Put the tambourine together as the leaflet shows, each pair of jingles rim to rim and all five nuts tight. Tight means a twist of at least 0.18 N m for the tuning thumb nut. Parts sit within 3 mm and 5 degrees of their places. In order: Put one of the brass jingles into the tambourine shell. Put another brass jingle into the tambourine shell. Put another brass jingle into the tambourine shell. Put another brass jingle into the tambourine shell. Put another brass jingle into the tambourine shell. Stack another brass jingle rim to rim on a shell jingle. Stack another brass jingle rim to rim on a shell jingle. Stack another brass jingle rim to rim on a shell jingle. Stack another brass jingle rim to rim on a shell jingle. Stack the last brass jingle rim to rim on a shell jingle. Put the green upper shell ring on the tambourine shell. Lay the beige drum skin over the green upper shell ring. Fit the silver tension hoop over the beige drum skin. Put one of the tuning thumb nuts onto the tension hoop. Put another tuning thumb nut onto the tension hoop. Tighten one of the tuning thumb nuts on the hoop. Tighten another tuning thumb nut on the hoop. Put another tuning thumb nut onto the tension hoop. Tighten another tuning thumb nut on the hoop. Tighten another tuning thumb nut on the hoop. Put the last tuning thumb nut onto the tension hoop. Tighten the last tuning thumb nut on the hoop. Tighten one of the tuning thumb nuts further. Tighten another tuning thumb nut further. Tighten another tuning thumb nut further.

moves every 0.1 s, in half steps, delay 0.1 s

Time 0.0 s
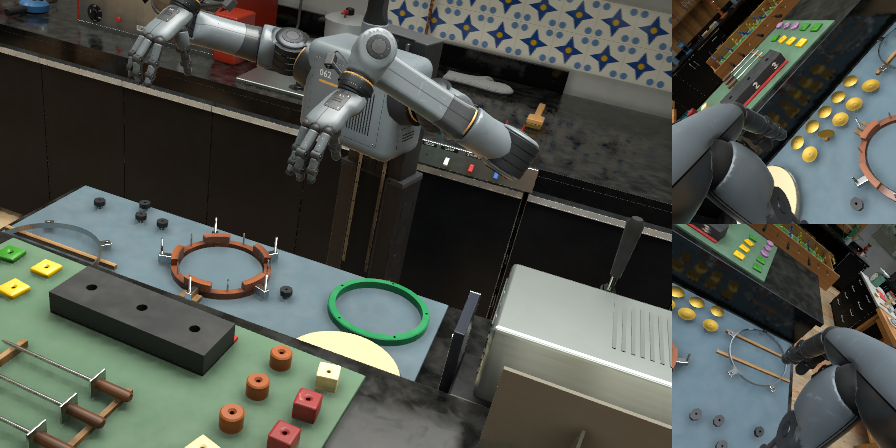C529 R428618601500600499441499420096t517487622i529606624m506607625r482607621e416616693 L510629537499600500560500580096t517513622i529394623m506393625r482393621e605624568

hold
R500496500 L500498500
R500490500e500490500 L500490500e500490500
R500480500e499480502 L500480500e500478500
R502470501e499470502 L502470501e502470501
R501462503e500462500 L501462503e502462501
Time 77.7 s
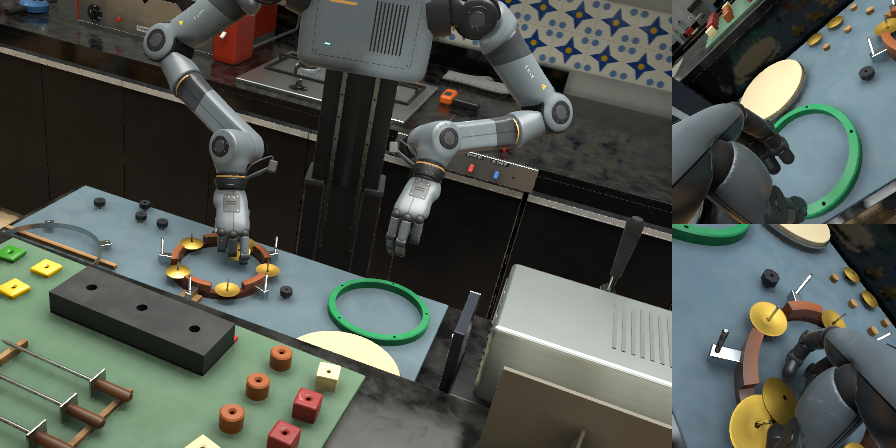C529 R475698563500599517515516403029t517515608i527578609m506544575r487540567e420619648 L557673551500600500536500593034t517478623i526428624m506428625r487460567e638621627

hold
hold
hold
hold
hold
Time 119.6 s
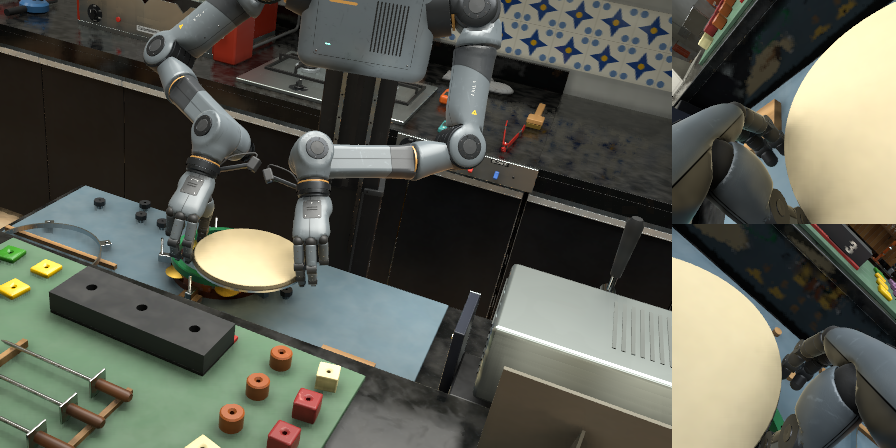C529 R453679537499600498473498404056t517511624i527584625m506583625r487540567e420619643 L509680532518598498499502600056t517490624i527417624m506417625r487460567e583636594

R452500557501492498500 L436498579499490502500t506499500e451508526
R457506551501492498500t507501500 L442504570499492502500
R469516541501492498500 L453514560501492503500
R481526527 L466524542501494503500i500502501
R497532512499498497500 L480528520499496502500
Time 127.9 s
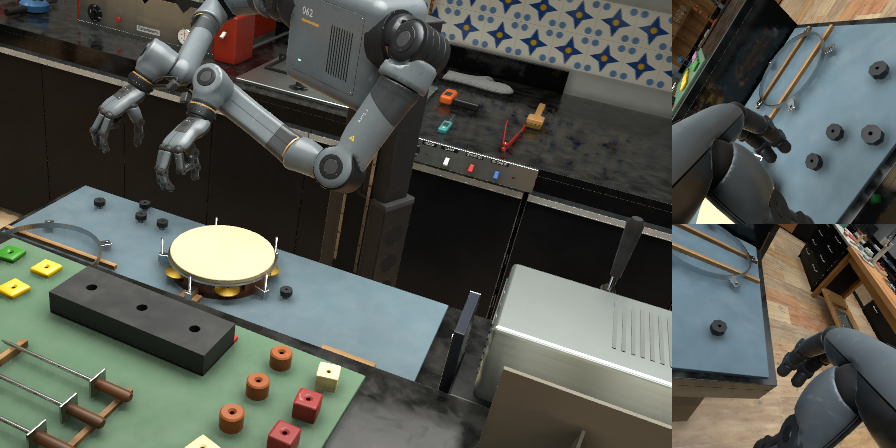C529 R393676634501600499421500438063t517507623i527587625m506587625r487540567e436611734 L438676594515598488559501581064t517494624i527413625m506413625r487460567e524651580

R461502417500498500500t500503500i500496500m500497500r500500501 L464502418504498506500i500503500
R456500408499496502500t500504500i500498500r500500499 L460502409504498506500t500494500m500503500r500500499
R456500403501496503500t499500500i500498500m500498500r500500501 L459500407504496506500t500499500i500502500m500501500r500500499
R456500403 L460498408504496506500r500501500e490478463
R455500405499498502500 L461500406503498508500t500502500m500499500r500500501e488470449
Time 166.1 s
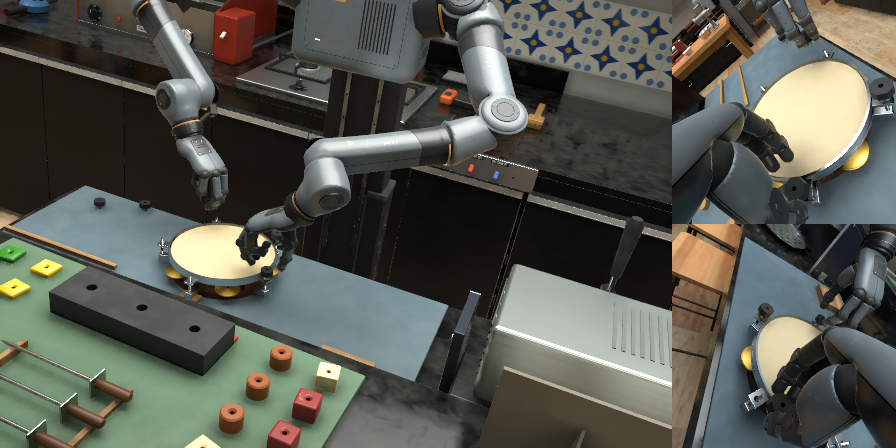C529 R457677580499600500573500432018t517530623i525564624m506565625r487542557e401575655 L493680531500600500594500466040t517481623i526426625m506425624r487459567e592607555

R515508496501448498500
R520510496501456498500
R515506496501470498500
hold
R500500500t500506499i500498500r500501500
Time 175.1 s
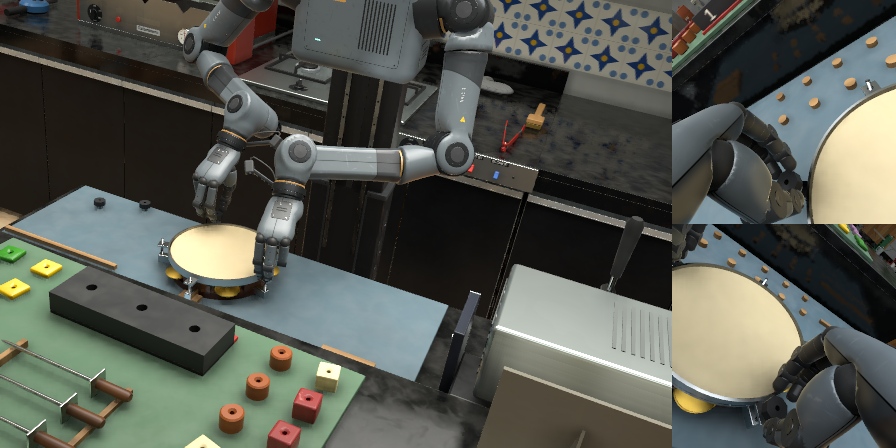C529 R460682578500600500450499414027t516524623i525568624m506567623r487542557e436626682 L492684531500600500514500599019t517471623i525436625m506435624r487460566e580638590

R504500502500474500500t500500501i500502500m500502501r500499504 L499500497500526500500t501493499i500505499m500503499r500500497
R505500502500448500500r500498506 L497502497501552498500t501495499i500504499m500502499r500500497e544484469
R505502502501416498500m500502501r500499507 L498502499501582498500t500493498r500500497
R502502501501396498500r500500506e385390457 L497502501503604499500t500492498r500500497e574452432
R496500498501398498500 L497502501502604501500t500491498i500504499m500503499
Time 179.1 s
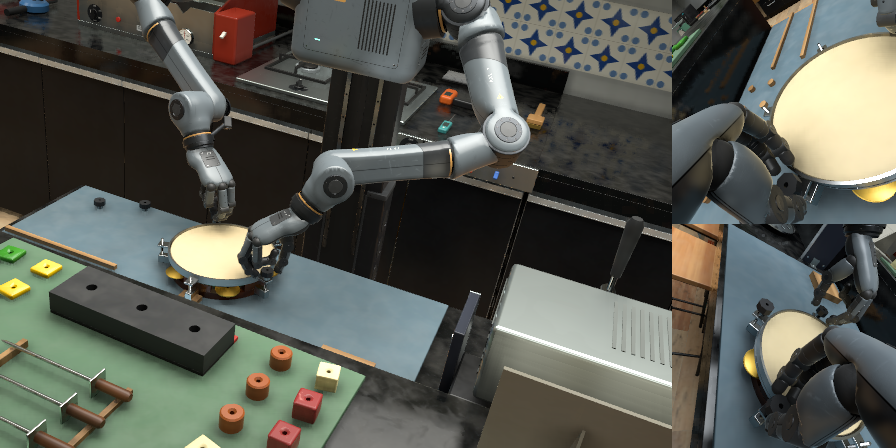C529 R461683578500600501555501417018t516529624i525564625m506564624r487542557e406593665 L492684531500600501594499533031t517477623i526430624m506430624r487459567e598619567

R502498496497602503500 L499500497497398501500
R502498496498610504500t502510498i500497499r500501500 L502500496496388500500t500498500i500501500
R500498496499598502500t501504499i500499499m500498499 L502500496496402500500t500495500i499506500m500506500
R500498496499570502500t500499500i500499500m500501500r500499500e587566506 L502498496498430499500i499509500m500509500e441520533
R502500496501520503500t500498500i500501500r500499500 L499500497498478499500t500496500i500504500m500504500
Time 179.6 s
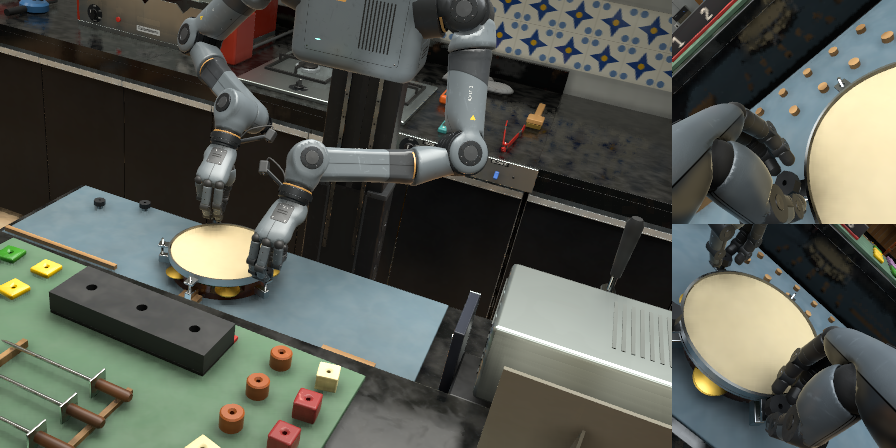C529 R461683579501600500466500406018t516529624i525565625m506564624r486543557e435624684 L492684530499600501531500595028t517475623i525431624m506431624r487459567e584637588

R501500498501472503500t500498500m500502500 L498502499498528499500t500501500i500504500m500504500
R500502500499430502500t500498500i500503500m500503500 L497502501499572497500t500497499i500500499m500499500
R501502503500400500500t500496500i500505500m500505500r500500501e377396467 L498502504501602498500t501492498i500502499m500502499r500500498e574456437
R499500502501394498500t501496500r500499505 L498500504502606501500t501489498i500503499m500503499r500500497
R496500500501402498500i500503500m500503500r500499505 L500500500502598501500t500492498m500505498
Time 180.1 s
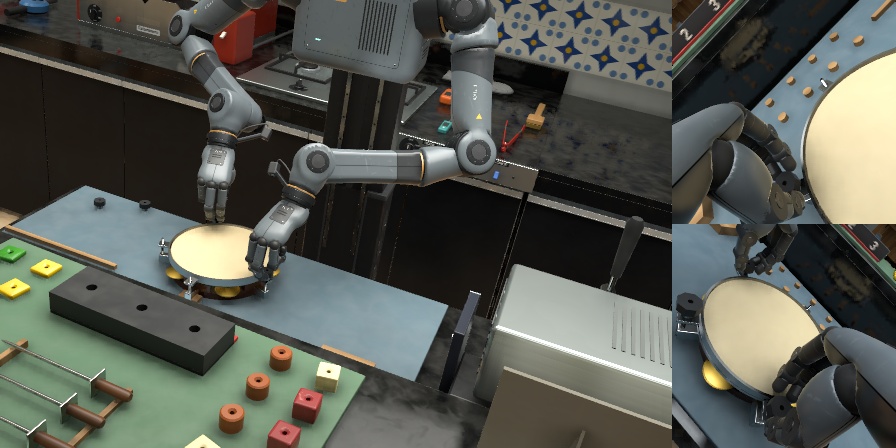C529 R462683579499600500501500400026t515525624i525567625m506567624r487542557e422614681 L492684531501600500562500578019t517472623i525437624m506436624r487459566e592633581

R496500498499412497500t501499500r500499506 L500498500502588501500t499492498i500504499m500505498r500500497
R496498500499424497500r500499505 L500498500502576501500r500500497
R493498501501436498500 L499498502502566501500r500500497
R495500502503440499500r500500502 L499498502503562499500r500500497
R496500500503440499500r500500501 L499498502503562499500
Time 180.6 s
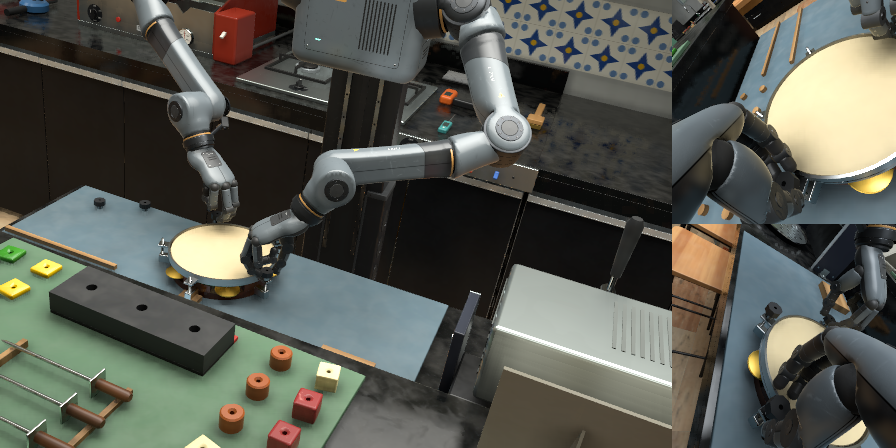C529 R462683578499600499571500430031t516522624i526570625m506570624r487540565e403587658 L493684531500600499599500512018t517472623i525439624m506437624r487459561e598615562

R496500500501436498500r500500501 L500498500502562501500t500491498i500502500r500499497
R500498500501434498500 L499498502502564501500
R504496502501432498500 L499498502503568499500
R502498501501416498500 L499498502503584499500r500499499
R501500498503396499500 L499498502503604499500
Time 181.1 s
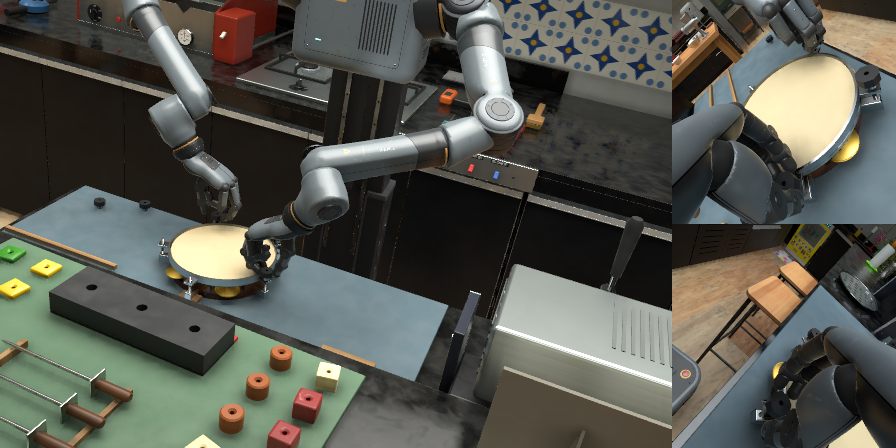C529 R461683578499600499598500482031t516522624i526570625m506570624r487540567e402580641 L493685531500600499589500454017t517471623i525439624m506437624r487458558e588606554

R501500498503384499500 L499498502503616499500
R501498498501380498500 L497496501503618499500
R501498498501380498500e537520413 L497496503501618498500
R500498500502380501500t500502500i500499500m500499500 L498496504501618498500t499492498m500504499
R500498500501400503500t500506500i500495500m500495500 L498496504501600498500t500497499i500501499m500502499
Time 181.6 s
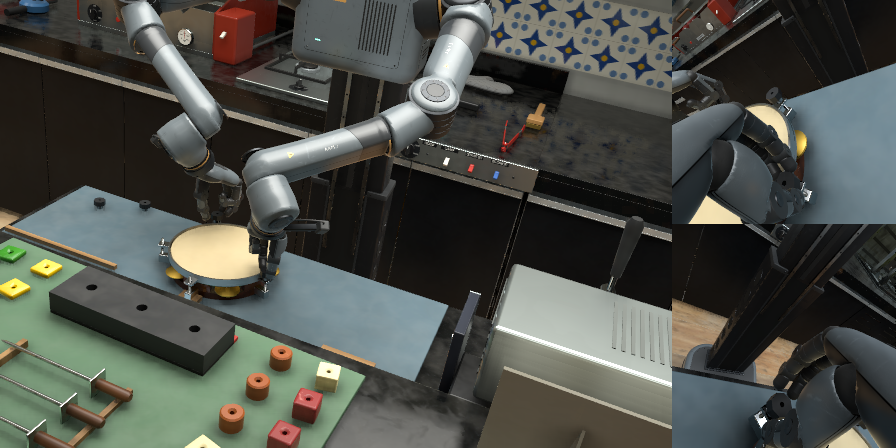C529 R461683578501600499564500577031t516522624i526570625m506570624r487540567e409589621 L494685530499600500504500400017t518471623i525438624m506437624r486458557e555601555

R500498500502426501500 L498496504499574497500t500501500i500499500m500499500
R502498501502472501500t500505500i500495500m500495500 L498496504499528497500
R502498501499522502500t500505500i500495500m500501500 L498496505499478497500t499502500i500498500m500498500e508496493
R502500501499568502500t500501500i500499500m500499500 L498500504498434499500t499502500i500498500m500497500
R504500502500600500500t501504499i500499499m500497499r500500499e468488556 L500502504500402500500t499503500i500496500m500496500
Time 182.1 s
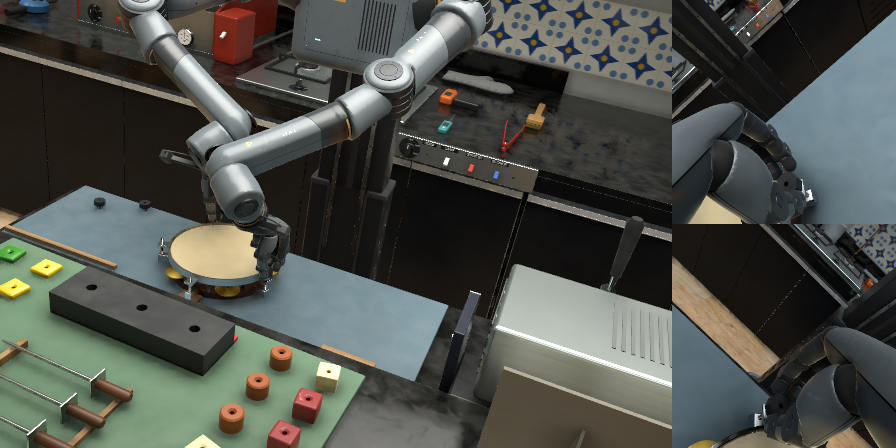C529 R461682578500600499532501595020t516529624i525565625m506567625r487540567e412590616 L493684531500600499467499406022t518474623i525437624m506435624r486458557e544599559

R504500502500614500500t501505498i500498499m500496499r500500497 L501502503502386501500t500503500e634522455
R504500502500616500500t501507498i500497499 L501500503499382502500m500498500
R504500502500616500500i500496499m500497499r500500497 L500498504499382502500t500501500i500497500r500501503
R504500502500616500500t501508498i500496499m500497499r500500497e475464581 L498498504499382502500i500497500m500499500r500501505e631516502
R502500501498602499500t501509498i500495499m500496499r500500497 L499500502501398503500m500499500r500501505
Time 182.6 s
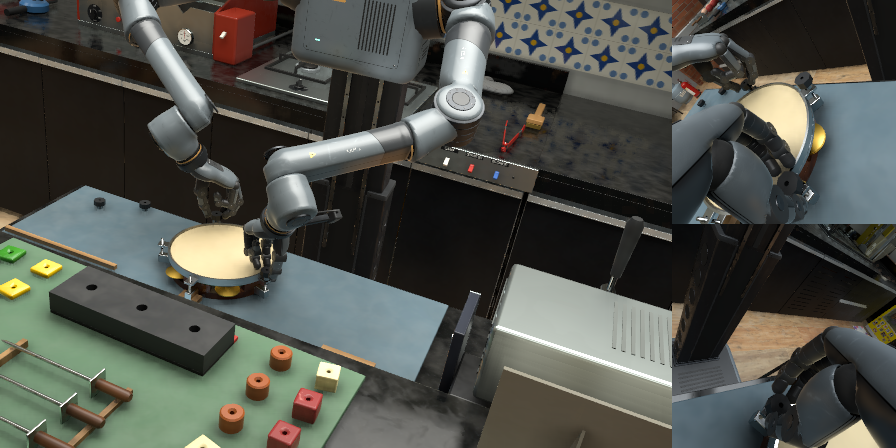C529 R461683578499600501596501527019t517530623i525565624m506565624r487540563e404586633 L493685531501600499559498419029t518477623i525433624m506431624r487458558e574605552

R500500500498580499500r500500497 L500502500500420504500t499500500i500498500r500501505
R500500500500568500500r500500497 L498502499498432504500r500501505e558520522
R503500499500564500500e499510556 L496502498499434502500e547532532
R503500499498564499500e507540578 L496502498499434502500
R504500500498562499500r500501498 L496500500497436501500
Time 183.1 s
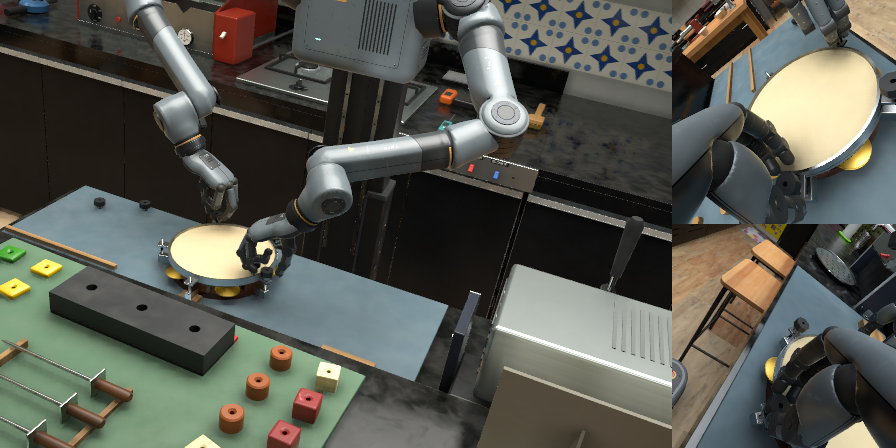C529 R461683578499600501587501451018t517530623i525564624m506565625r487540559e401581648 L493684531501600500599499485031t517477623i526429624m506430624r487460566e594609557

R504500500500562500500 L498498499497436501500
R505500498499570502500e540582592 L499500497497430501500
R505500498499582502500r500502499 L499502497497418501500e490580581
R503500497499592502500 L499500497497408501500
R502500496499604502500 L501500498496396500500
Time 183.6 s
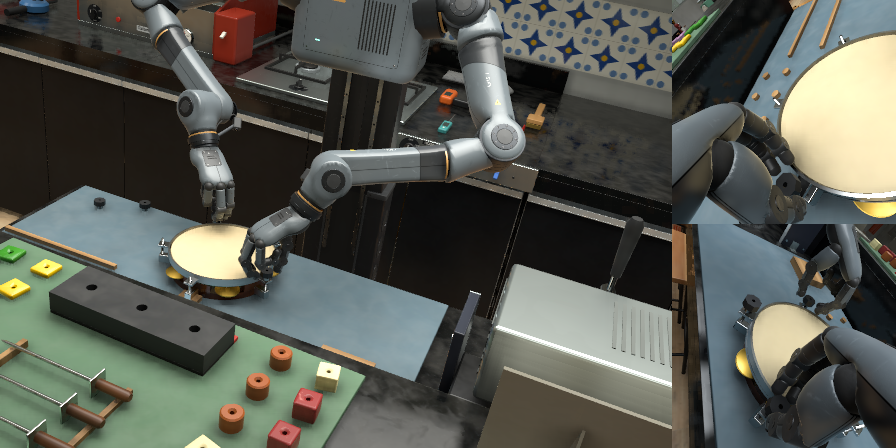C529 R462683579500600501540501408018t516529624i525563624m506564625r487542557e410600672 L492684531500600501587499549031t517477623i526429624m506430624r487460566e597624572

R500500496499612502500t502508498i500498499m500498499 L502500496496388500500t500498500i500501500m500501500
R500500496498596504500t501503500i500499500m500499500 L502500495498404499500t500495500i499506500m500504500e427536555
R500500496500570504500t500499500i500501500m500501500 L502500496498432499500i499509500
R500502496501538503500t500498500 L500500496496462498500t500496500i500504500m500504500
R499504497502512501500t500498500i500502500m500503500 Lt500496500i500504500m500504500
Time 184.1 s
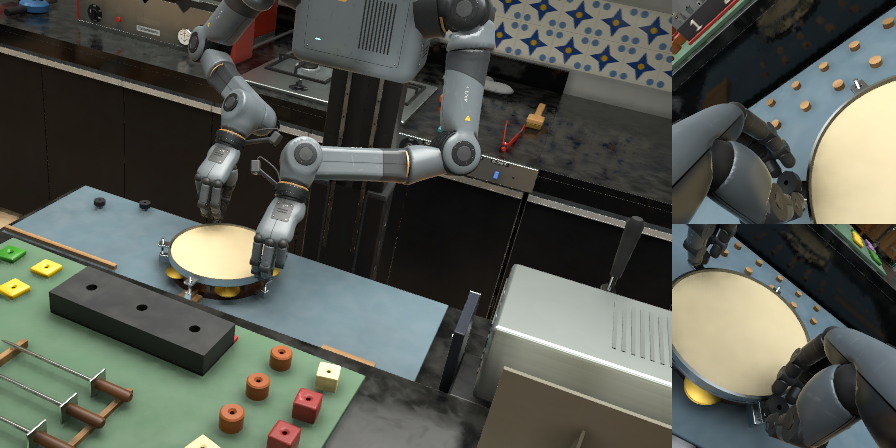C529 R462682578500600499455499411018t515529624i525563624m506564625r486543556e440627685 L492684530499600501519499598023t517474623i525435624m506433624r487460566e581637589

Rt501498500i500503500m500503500 L500502500t500501500m500504500
Rt501495500i500505500m500505500r500499501 Lt500499499i500499500m500499500
Rt501495500i500505500r500499505 Lt501494499i500500499m500501500r500500499
Rt501497500r500499505 Lt501490498i500502499m500503499r500500497
R502500501500490500500t501500500r500499505 L500500500500510500500t501489498i500504499m500504498
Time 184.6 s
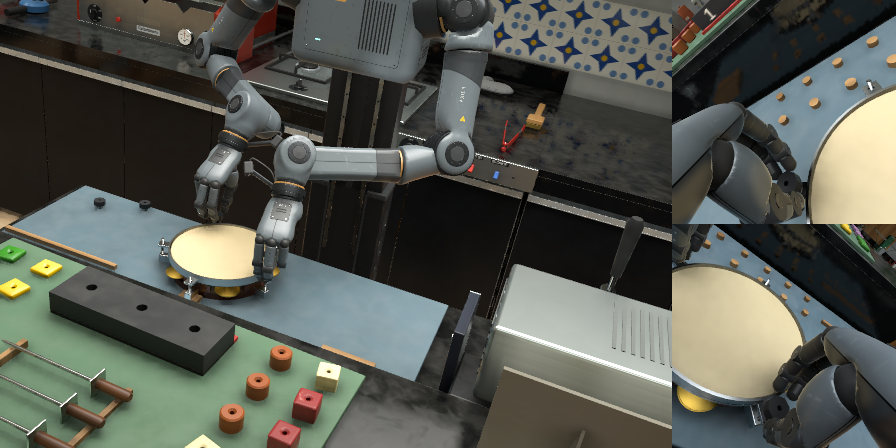C529 R461683578500600500450500413031t516522624i526569624m506570625r487542559e442629684 L492684530500600500513500599020t517473623i525437624m506435624r487460566e580638590

R502500501500468500500r500499505 L498500499501532498500m500504498r500500497
R502500501500438500500r500499505e420446497 L498502499501562498500i500504499m500505498r500500497
R501502503501408498500 L498502499503592499500r500500497e573466445
R499502502501394498500 L498502499502608501500r500500497
R497502501501398498500 L497502501502604501500r500500497
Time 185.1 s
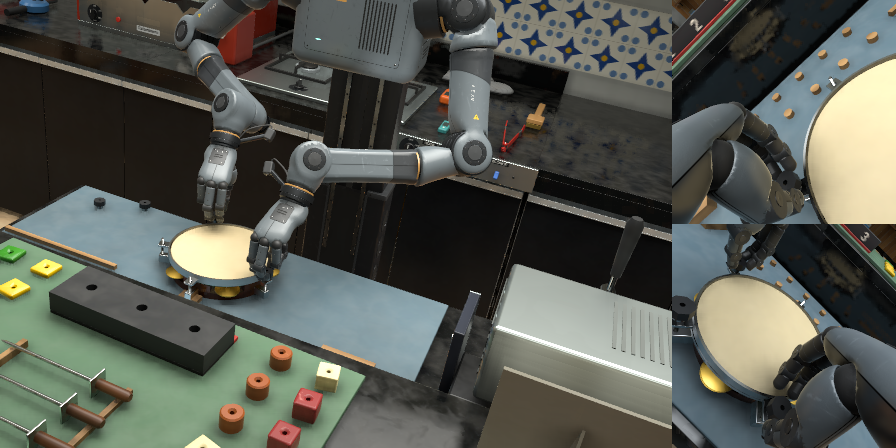C529 R462683579499600500493500400031t517523624i526570624m506571625r487540566e426617683 L492684531501600500555500584018t517471623i525438624m506436624r487460561e590634583

R497500501499404497500 L499502502502596501500
R494500499500418496500 L499500502504582502500
R491498500501432498500 L500500500504570502500m500504499r500499499
R493498501501438498500 L499500502503564499500
R493500501503440499500 L499502502503562499500
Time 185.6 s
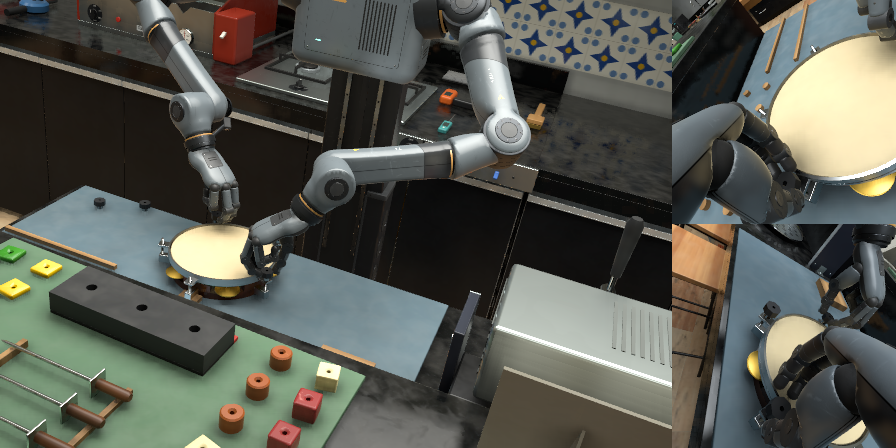C529 R462683578499600499570500428031t517523624i526570624m506571625r487540566e404590660 L493684531500600500599500515018t518471624i525439624m506436624r487459558e598616563

R493500501502438501500 L499502502502564501500t499490498r500499499
R497500501501434498500 L499500502502566501500
R502498501502434496500 L499500502503566499500
R503498499503422499500 L499500502503578499500
R500500500503400499500 L499500502503600499500
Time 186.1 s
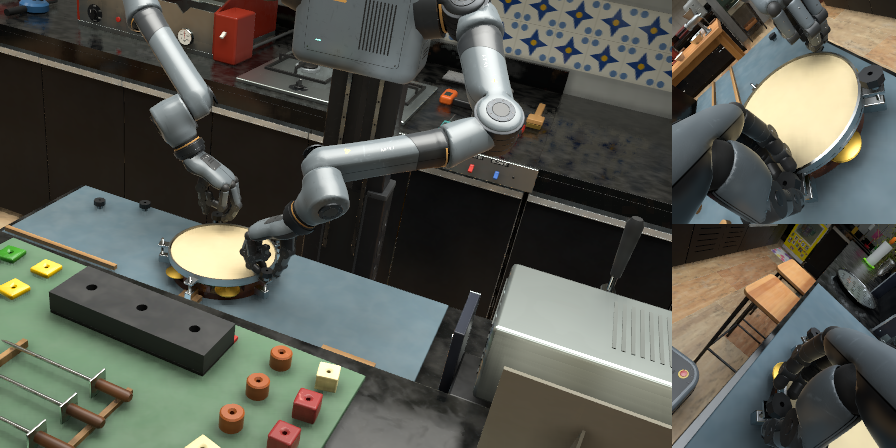C529 R461683579500600499598500480031t517523624i526570624m506571625r487540566e402582642 L493684531500600499590499456017t517471624i525439624m506436624r487458557e588606554

R499500497503386499500 L499500502503614499500
R499498497501382498500e531526411 L499500502503620499500
R498498499501380498500 L499500502503620499500
R498498499502380501500 L499498502501618498500
R500500500501396503500t500506500i500496500m500495500 L498498504502604496500t499495499i500501500m500502499
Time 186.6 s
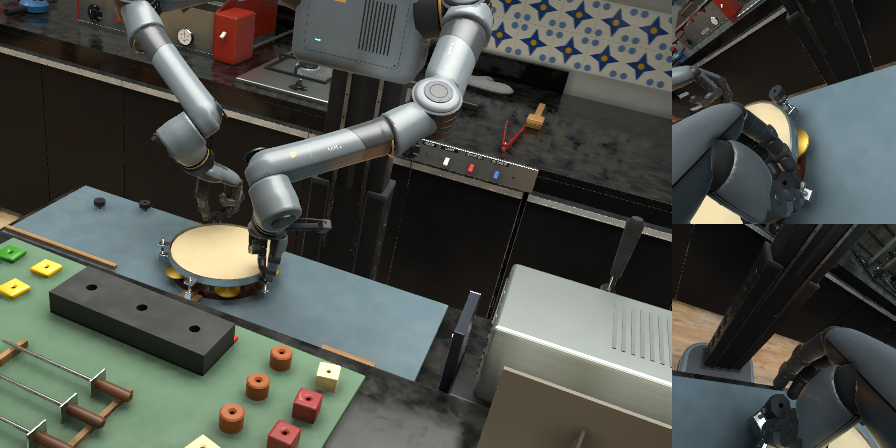C529 R461683578501600499567500574031t517523624i526570624m506571625r487540566e408589622 L494685530499600500508500400017t517471624i525438624m506436624r487458557e556602555

R502500501501420503500i499491500e528502451 L498498504502580496500t500501500i500501500m500501500
R501498503502462501500t500505500i500496500m500495500 L499498506i500499500m500499500e460492526
R500498500502514501500t500505500i500496500m500495500 L499498506499488497500t500502500i500498500m500498500e529502480
R503500499501560503500t500502499i500499500m500499499 L500502504498442499500t499501500i500498500m500497500
R504500502499594502500t501506498i500498499m500498498r500500499 L500502504500406500500t500502500i500497500m500497500
